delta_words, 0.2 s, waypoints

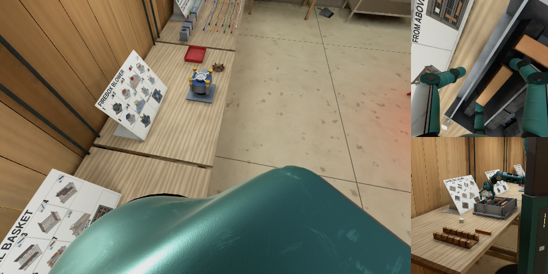R -329 771 -26, -24 97 4, 95 25 -21, 104, tips 0 -39 152, 62 36 153, -61 35 153. Base. Camera 856, 0 86 52, 100 0 0

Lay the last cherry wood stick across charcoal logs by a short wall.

R up 3 open 1t500499500i500500500m500500500 B500500500
